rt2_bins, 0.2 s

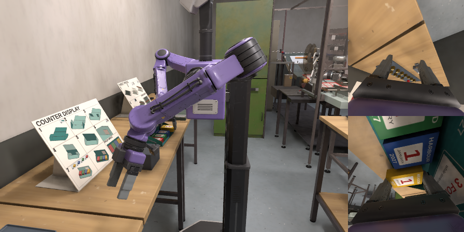R 282 -191 920, -4 -45 -89, 99 -10 0, 79. L 281 594 993, 33 33 -89, -70 71 0, 70. Base. Camera 12 1158 1374, 16 -95 -27, -99 -16 -3

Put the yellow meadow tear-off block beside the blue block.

0 128 128 124 128 128 128 67 128 128 128 128 128 128 64 128 128 128
